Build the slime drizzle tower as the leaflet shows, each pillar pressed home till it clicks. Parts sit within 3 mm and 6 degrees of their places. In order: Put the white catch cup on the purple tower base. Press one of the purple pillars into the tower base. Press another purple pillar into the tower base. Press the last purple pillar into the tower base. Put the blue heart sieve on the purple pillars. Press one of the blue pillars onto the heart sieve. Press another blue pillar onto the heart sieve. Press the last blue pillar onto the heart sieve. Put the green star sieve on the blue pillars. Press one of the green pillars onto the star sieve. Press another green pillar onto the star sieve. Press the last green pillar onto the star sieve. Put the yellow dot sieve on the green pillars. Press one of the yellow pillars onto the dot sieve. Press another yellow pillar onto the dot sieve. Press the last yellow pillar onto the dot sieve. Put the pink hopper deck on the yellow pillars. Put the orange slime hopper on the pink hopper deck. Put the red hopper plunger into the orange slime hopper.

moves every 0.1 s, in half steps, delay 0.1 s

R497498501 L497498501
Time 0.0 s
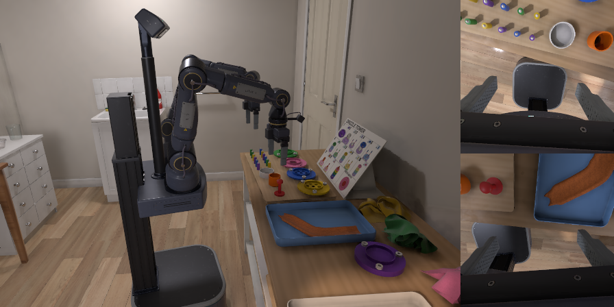C520 R542604517500600500525500403110e468522505 L524596615500600500525500403110e451522640

R497494501 L497494501
R497482501e502484501 L497482501e500484500
R497464501e502466501 L497466501e500466500
R497450501e500456500 L497450501e500456500
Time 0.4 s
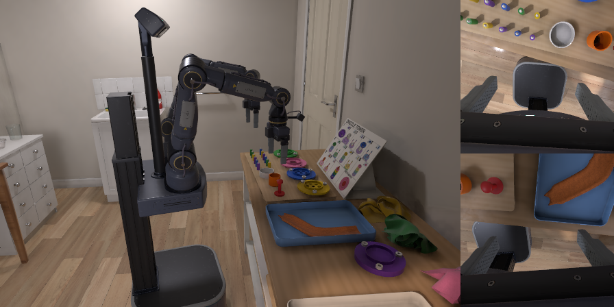C520 R542600517500600500525500403110e467519505 L524592615500600500525500403110e451519640

R497444501e498456499 L497446501e500456500
R497452501e500458500 L498452499e500458500
R500454500e502458501 L498454499e503458499
R499458502e502460501 L497458501e503460499
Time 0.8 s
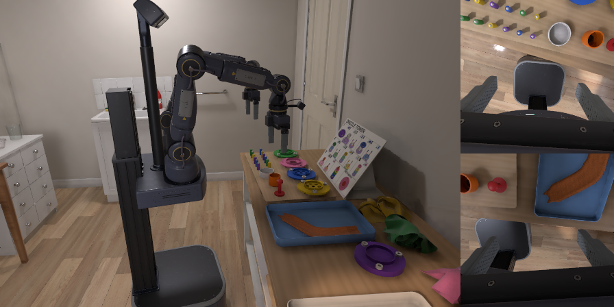C520 R542590517500600500525500403110e467510505 L524582615500600500525500403110e451510640

R497458501e502460501 L499460502e502460501
R497460501e502458501 L497460501e502458501
R497464501e504458500 L497464501e503458499
R497476501e504464500 L497476501e503464499
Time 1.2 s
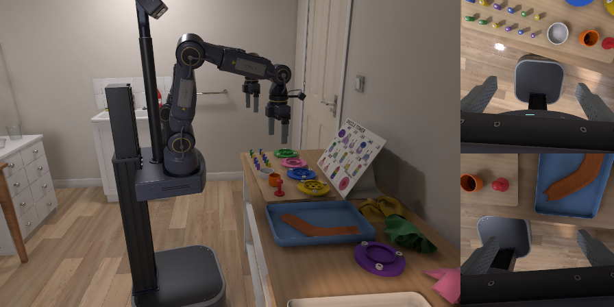C520 R542581517500600500525500403110e467501505 L524573615500600500525500403110e451501640

hold
L497498501
hold
hold
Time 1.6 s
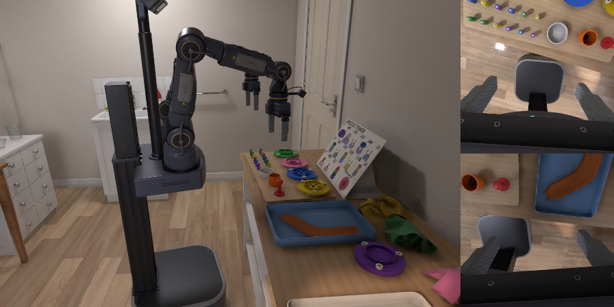C520 R542580517500600500525500403110e468499505 L524572615500600500525500403110e452499640

R497496501
L496498503
hold
L496498504 B500500498
L495498506500498500500 B501499497
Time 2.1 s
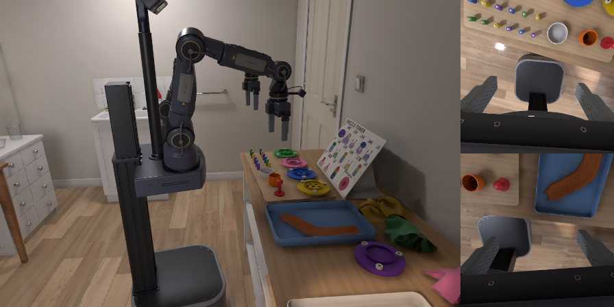C520 R542580517500600500525500403110e468499505 L524572616500600500525500403110e451498640

L494498508 B501499496
L494500508500498500500 B501499496
L490500511 B501498495
L488498514500498500500 B501498494
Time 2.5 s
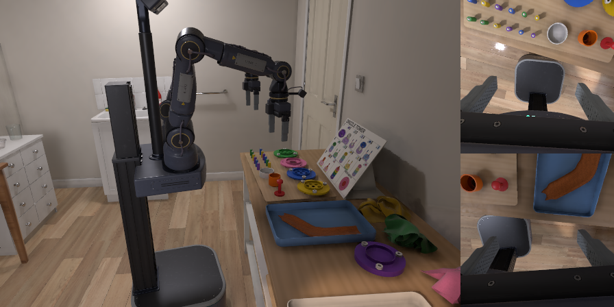C520 R542580516500600500524500403110e467499504 L524572616500600500525500403110e452498640

L490498515500496500500 B501498492
L489498517 B501498491
L488498519500496500500 B501497491
L488498519500496500500 B502497490
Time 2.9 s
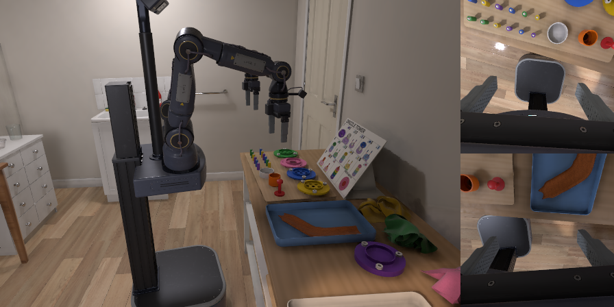C520 R541580512500600500522500402110e466499502 L524572616500600500525500403110e452498641

L486498520500496500500 B502497489
L487498522500496500500 B502497488
L483500525500494500500 B502496488
L483498525501494498500 B502496487
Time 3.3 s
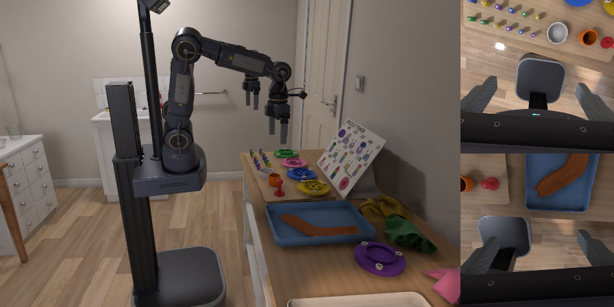C520 R540580507500600500519500402110e465499499 L524572616500600500525500403110e452497641

L482498527501494498500 B502496485
L481498529500494500500 B503496484
L480498530500494500500 B503496484
L480500530500494500500 B503495484
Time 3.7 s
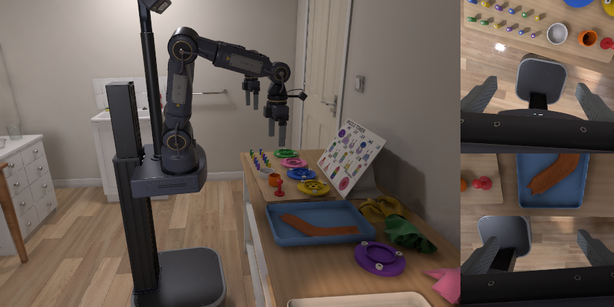C520 R538580500500600500514500401110e463499496 L524572616500600500525500403110e452497641

L479500534500492500500 B503495483
L476498535500492500500 B503495482
L478498536500492500500 B503495481
L478498536500494500500 B503494481
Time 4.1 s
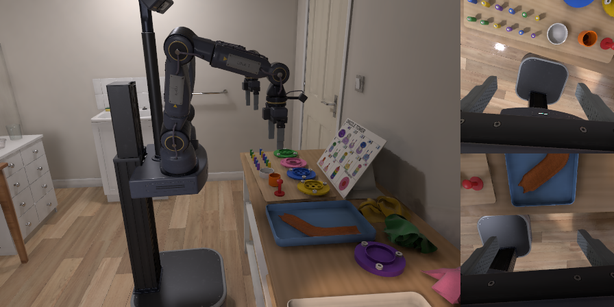C520 R536580493500600500509500400110e461499492 L524572616500600500526500403110e452496641

L477500538500492500500 B503494480
L474500539500492500500 B503494479
L473498540500492500500 B504494478
L475498541500492500500 B504494478
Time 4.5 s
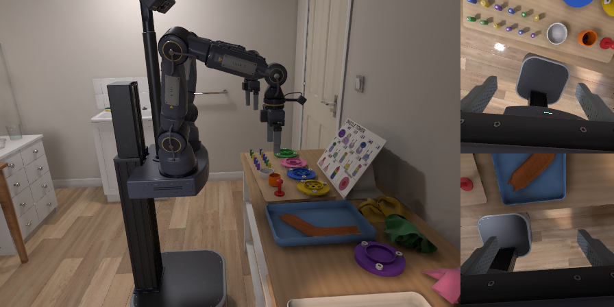C520 R533580484500600500503500400110e457499488 L524572615500600500525500403110e452496641

L475498541500490500500 B504494478
L472500542502490501500 B504493477
L472498542502492501500 B504493477
L473498545500492500500 B504493476
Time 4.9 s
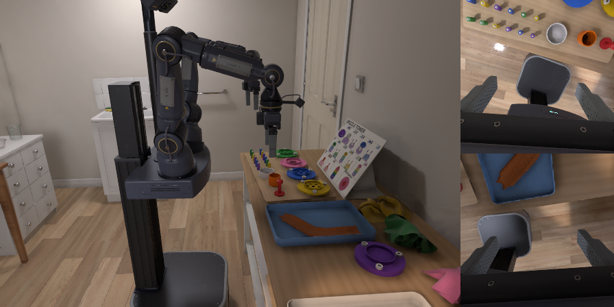C520 R529580476500600500498500400110e455499484 L524572615500600500525500403110e452497640

L473498545500490500500 B503494476
L470500548500490500500 B504493475
L471500546500490500500 B504493475
L473498545500490500500 B504493476
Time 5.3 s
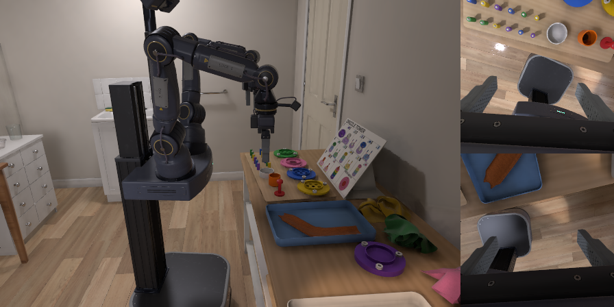C520 R523580465500600500489500401110e449499479 L524572615500600500525500403110e451498640

L472498548500490500500 B504493475
L469498549500490500500 B504493474
L469500549502490501500 B504493473
L470500548502490501500 B505492474
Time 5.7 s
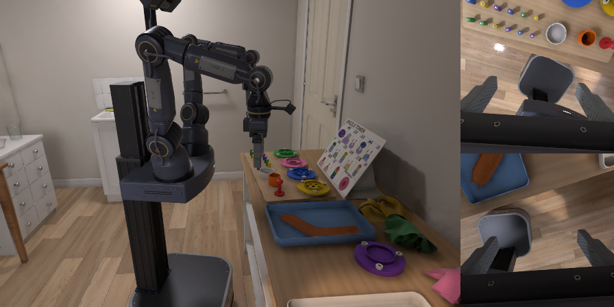C520 R517580455500600500482500402110e444499474 L524572615500600500525500403110e451500639

L470498548500490500500 B505492474
L470498548500490500500 B504492474
L469498549500490500500 B504493474
L469500549500490500500 B504493474
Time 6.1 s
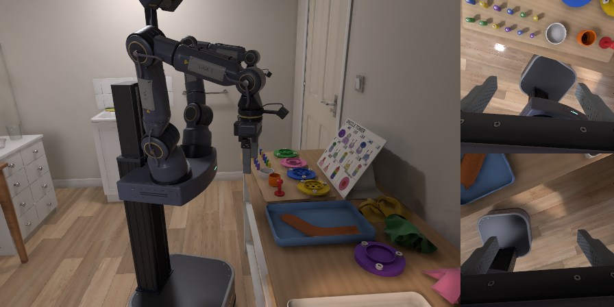C520 R510580445500600500475500403110e439499470 L524572615500600500524500403110e450502637

L472500548500490500500 B504493474
L472498548500488500500e465516516 B504492474
L469498549500488500500e464518518 B505492473
L470500548502490501500 B505493473
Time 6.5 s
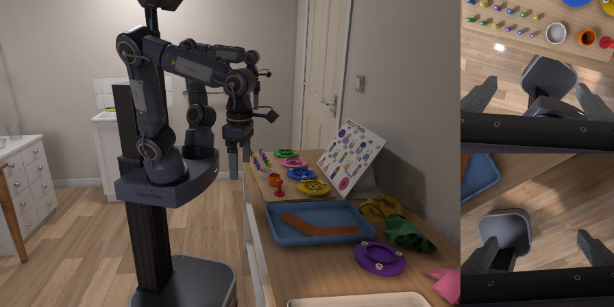C520 R503580436500600500467500405110e434499466 L524572615500600499525499403110e449506636

L472500548502490501500 B504493474
L471500550500490500500 B504493475
L470498548500490500500 B504493475
L472498544500490500500 B504493475
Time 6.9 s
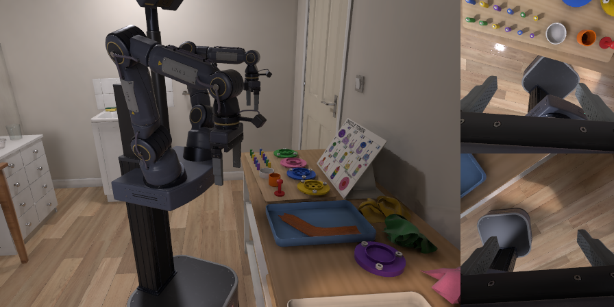C520 R494580428500600500460500408110e428498463 L524572615500600500525500403110e449509633

L473498545500490500500 B504493475
L473500545500490500500 B504493476
L473500545502490501500 B504493476
L473500545502492501500 B504493476
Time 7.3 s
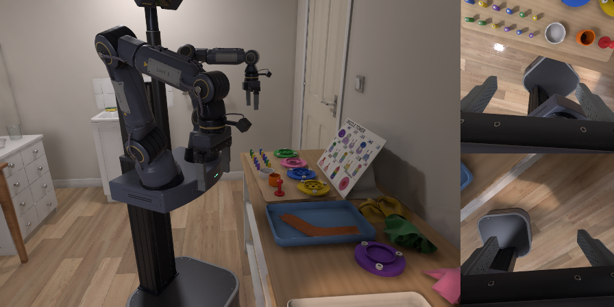C520 R486580421500600500454500411110e422498460 L525572614500600499525499403110e448512630

L474498543500492500500e471518508 B504493477
L475498541500492500500e471518508 B504494478
L474500543500492500500e471516504 B504494478
L478500540500492500500e473514500 B503494479
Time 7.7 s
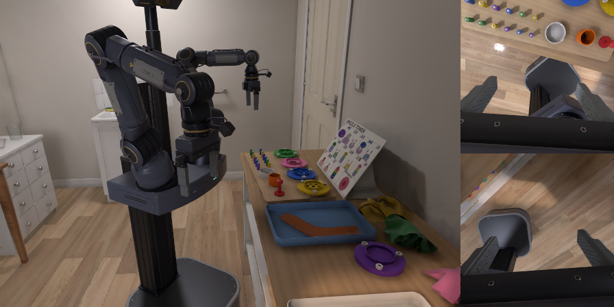C520 R477580414500600500448500415110e417498458 L525572614500600500524500403110e447516627

L479500539502490501500e476512499 B503494479
L477498538502490501500 B504494479
L478498536500492500500 B504494480
L480500535500494500500 B503495481
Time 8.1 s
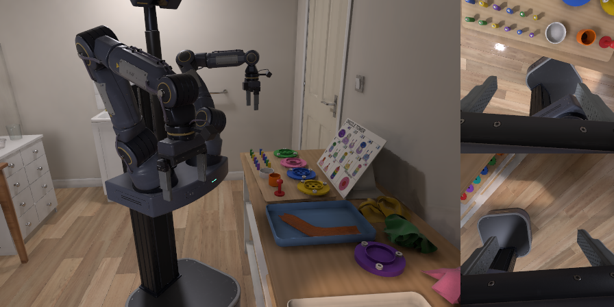C520 R469580409500600500443500418110e412499457 L525572614500600500524500403110e447518623

L479500534500494500500 B503495482
L480500535500492500500 B503495482
L482498531500492500500 B503495483
L483500530500494500500 B502495483
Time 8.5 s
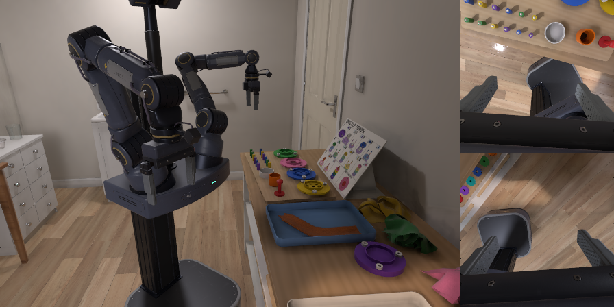C520 R462580405500600500438500421110e407499456 L525572614500600500524500403110e447520620

L483500530500494500500e485512504 B502496484
L484500528502494501500 B502496486
L484500528502494501500 B503496486
L486498524500496500500 B503496487
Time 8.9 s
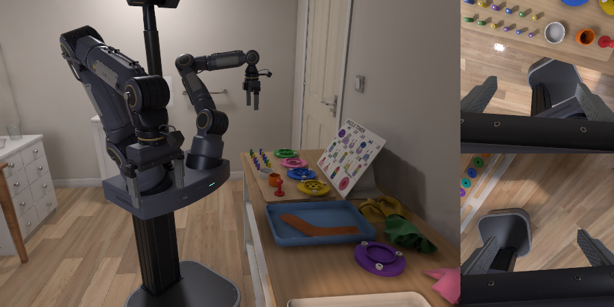C520 R456580402500600500435500424110e403499455 L525572614500600500524500403110e447522618

L488498521500496500500 B502497488
L489500522500496500500 B502497489
L488500521500496500500 B502497490
L488500519500496500500 B501497490
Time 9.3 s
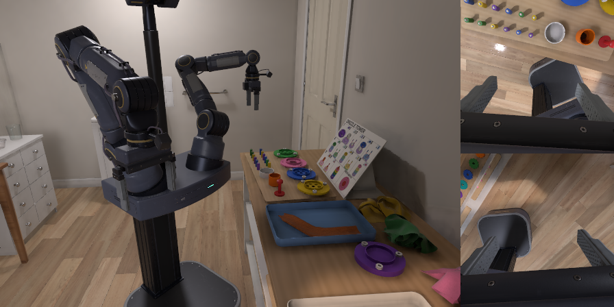C520 R451580399500600500432500426110e401499454 L525572614500600500523500403110e447523615

L490500515500496500500 B501498491
L491500513500496500500 B501498492
L494498513 B501498494
L495498511500498500500 B501498494
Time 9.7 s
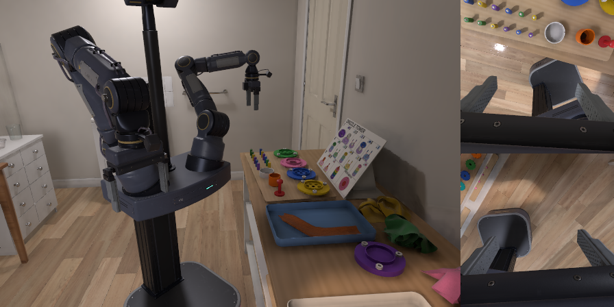C520 R448580398500600500430500428110e398499454 L525572614500600500524500403110e447524614

L495500511 B501499495
L496500507500498500500 B501499496
L497500505 B501499497
hold
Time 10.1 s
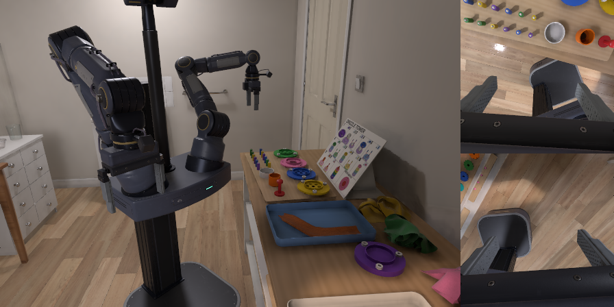C520 R446580397500600500429500429110e397499454 L525572614500600500524500403110e448524613

L498500504e498506504
L491500518500496500500e494510504 B500500499
L486500524500494500500e488508501 B502500497
L484498523e487506500 B504499494
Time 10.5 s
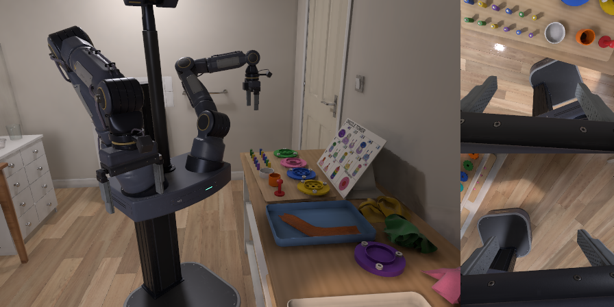C520 R445580397500600500429500429110e397499454 L524572615500600500525500403110e447526613

L483498521500496500500e485508499 B505499491
L477500524502494501500 B507499488
L471500532502494501500 B509499485
L469500536500494500500 B511498483
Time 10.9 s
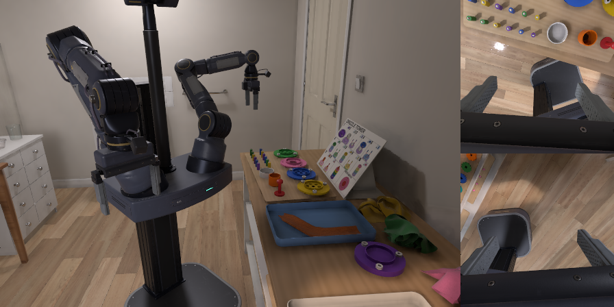C520 R443580395500600500427500431110e396499453 L524572616500600500526500403110e448527610

L463498539500492500500 B512498481
L458498544500492500500e470518497 B513497480
L456500548500492500500e470520497 B513497478
L457500550500492500500e471518495 B514497478
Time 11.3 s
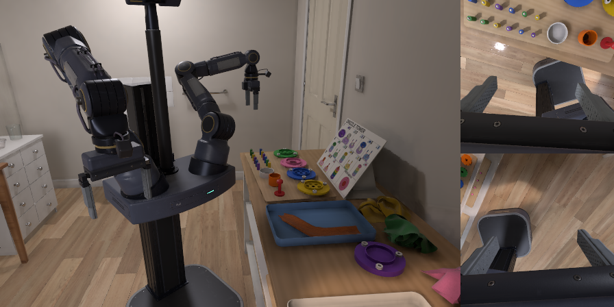C520 R438580390500600500423500436110e395498451 L524572615500600499525499403110e449531603

L454500553502490501500e472516493 B515498476
L455500549502490501500 B514498477
L453500550500490500500 B514497476
L455498549500492500500 B514497477
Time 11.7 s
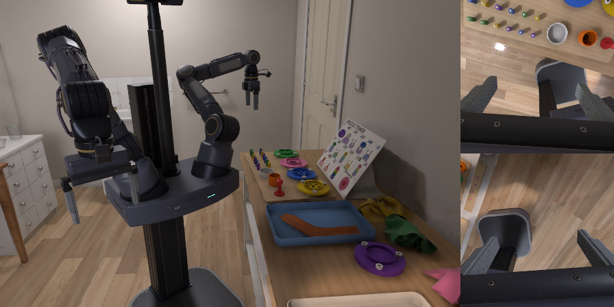C520 R432580385500600500419500441110e393499448 L524572615500600500525500403110e451534596

L456498548500492500500 B514498477
L463500542502492501500 B513498480
L466500541502492501500e486512497 B512498482
L468500538500492500500 B510498483
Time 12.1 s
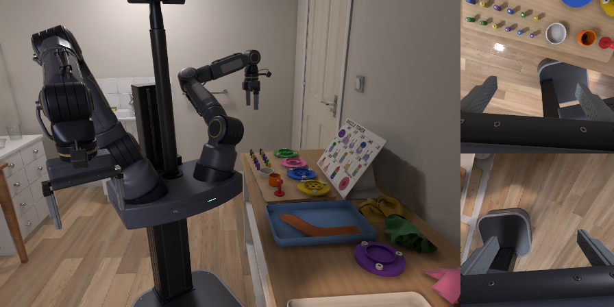C520 R426580380500600500416500446110e391499446 L525572615500600500525500403110e455536589

L474500530500494500500 B508498486
L479500525 B507499489
L484500519502498501500 B506499491
L490500511500498500500 B504500494
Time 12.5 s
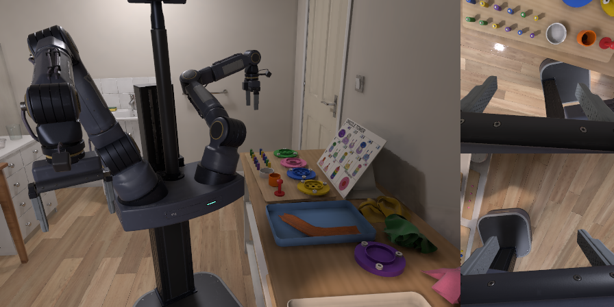C520 R422580378500600500414500450110e390499445 L525572615500600500525500403110e457537585

L495500506500498500500
hold
hold
hold
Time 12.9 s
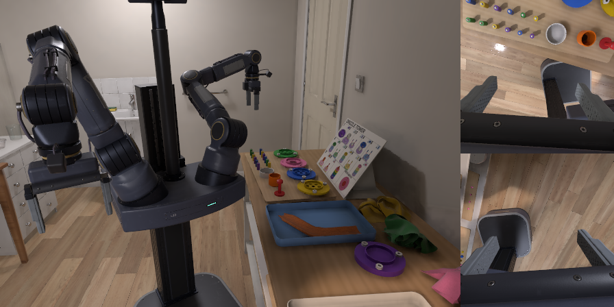C520 R421580378500600500413500450110e390499445 L525572615500600500525500403110e457537585

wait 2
L502496496500502500500
L504490493501504498500e500486491
L509482487504508497500e499472479
L512474479504512497500e501460471
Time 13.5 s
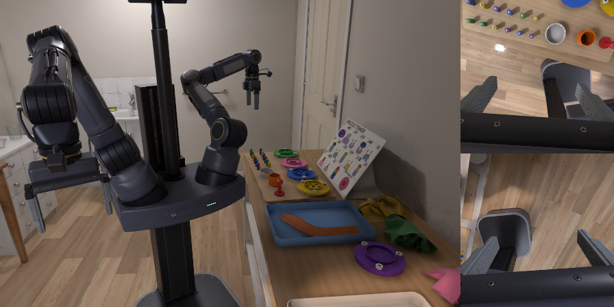C520 R421580378500600500413500450110e390499445 L525571614501600501523500403110e457535583

L520468470504516497500e504450464
L525466463506518496500e506440456
L528466456506520496500e511434447
L534468450504524497500e520428436
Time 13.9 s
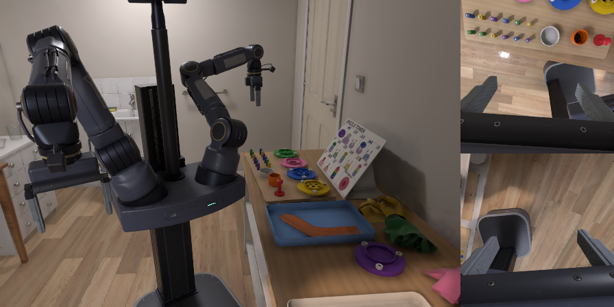C520 R421580378500600500413500450110e390498445 L530564607503600504511504401110e458522574

L541476444503524499500e530426430
L546486443502524501500e542426425
L552498441500524500500e552428421
L557512443497522501500e565432418
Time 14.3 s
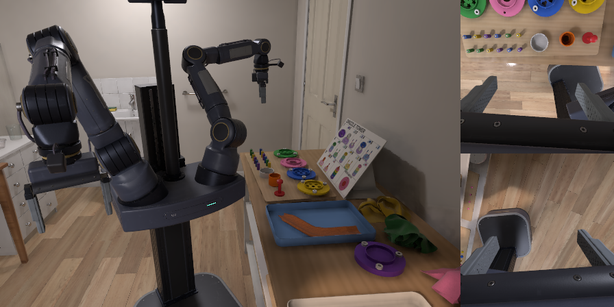C520 R421580378500600500413500450110e390499445 L537560597504600506496506400110e464511562

L558526446495518502500e579440421
L559542453493516501500e591448425
L555558465493512501500e597460434
L549570477491506500500e605474445
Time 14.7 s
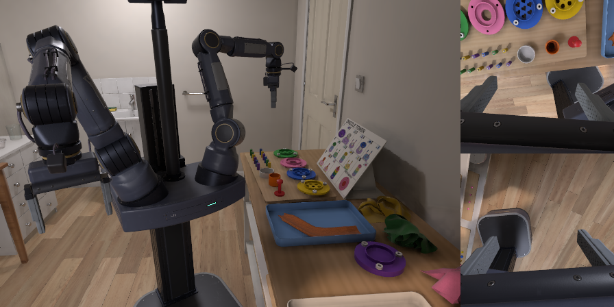C520 R421580377500600500413500450110e390499445 L551567585503600501481502402110e486496542

L541580489491502500500e610486454
L530590502494498499500e613496467
L520594514494492499500e610506481
L508598524496488498500e607518495
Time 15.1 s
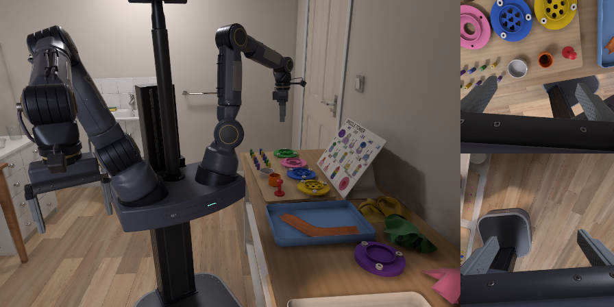C520 R422580377500600500413500450110e390499445 L559585583503600496480497402110e510495535

L495598533498486499500
L480594539500484500500
L471590541502482501500
L463582542504482502500e565536530
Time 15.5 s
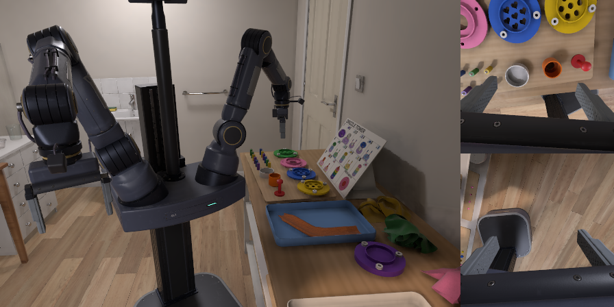C520 R422580377500600500413500450110e390499445 L557605590503600495491495401110e530501538

L457574541504482502500
L454562535505484503500
L454554529505484503500
L460542522505486503500
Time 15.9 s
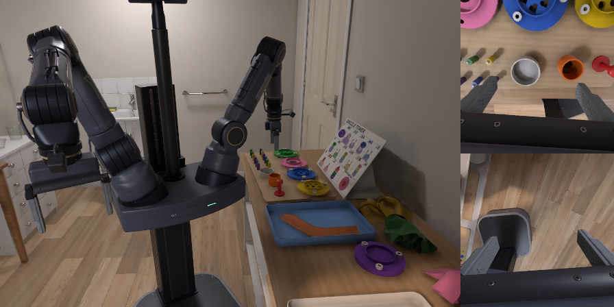C520 R422580378500600500413500450110e390499445 L548621598502600498503498400110e540508545

L468532520503490504500
L478520513
L488510505502498501500
hold
